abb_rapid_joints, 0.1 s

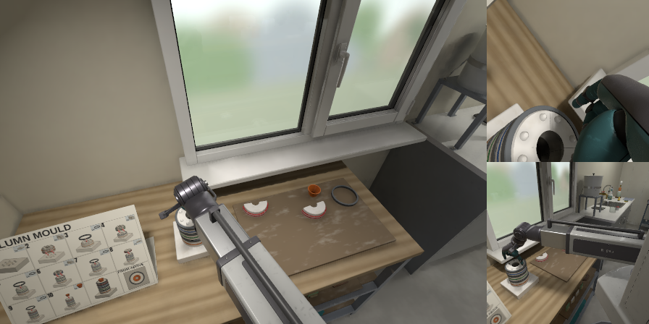R joints -59 91 93 -8 -54 5, 412 582 206, 8 -5 -100, 57 82 0, 66, tips 16 -10 122, 16 104 118, 6 38 89, -9 35 86, -20 36 79. Torso joints 717. Base. Camera 29 207 883, 68 29 -68, 40 -92 0
MoveAbsJ [-58.8,91.0,92.5,-7.9,-54.1,4.6], vmax, fine, tool0;
g_MoveTo 66.2;
Set_thumb [15.7,-10.3,122.3];
Set_index [15.6,103.6,118.2];
Set_middle [6.0,38.0,89.3];
Set_ring [-9.4,34.5,85.7];
Set_little [-20.2,35.6,79.2];
Set_torso [716.9];
Set_base [0.0,0.0,0.0];

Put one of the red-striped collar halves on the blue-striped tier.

g_MoveTo 65.5;
Set_thumb [15.1,-10.1,121.6];
Set_index [15.4,103.1,118.0];
Set_middle [6.2,36.8,87.4];
Set_ring [-9.2,33.0,83.1];
Set_little [-18.2,33.6,75.2];
